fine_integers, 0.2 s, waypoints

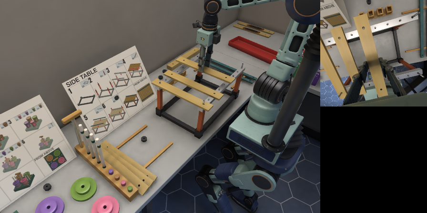R 334 34 244, 0 -1 -100, 4 -100 1, 40. Base. Camera -172 908 880, 49 -55 -67, -75 -67 0
33379,3385,24444,31345,664,-56,3997,0,0,0

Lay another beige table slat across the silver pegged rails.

33397,4077,23240,31430,662,-29,3027,-64,-14,0
